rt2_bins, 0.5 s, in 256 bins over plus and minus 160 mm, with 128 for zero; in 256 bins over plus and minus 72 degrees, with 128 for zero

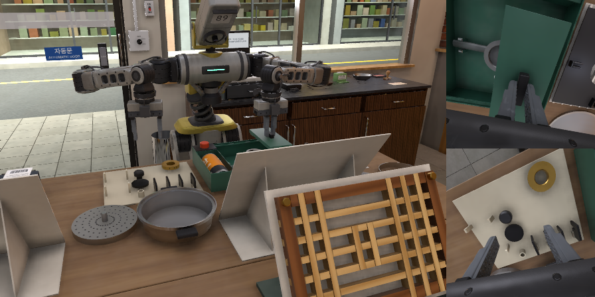R 365 -323 158, 0 0 -100, 18 98 0, 70. L 435 100 143, 0 1 -100, 3 100 1, 13. Base. Camera 1559 -443 564, -89 29 -36, 31 95 -1

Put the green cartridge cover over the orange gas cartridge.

0 128 128 128 128 128 128 92 130 46 126 128 128 129 235 128 128 128
